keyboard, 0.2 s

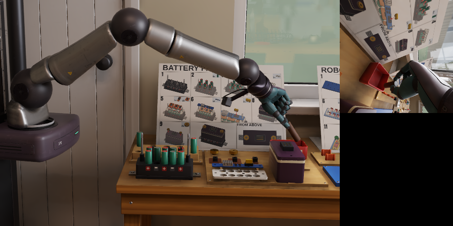R 357 368 1513, 63 77 -14, 21 0 98, 6, tips 16 31 124, 16 59 125, 7 45 65, -10 43 57, -22 41 52. Base. Camera 475, 0 22 98, 100 -1 0

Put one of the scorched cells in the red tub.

> f12 x6
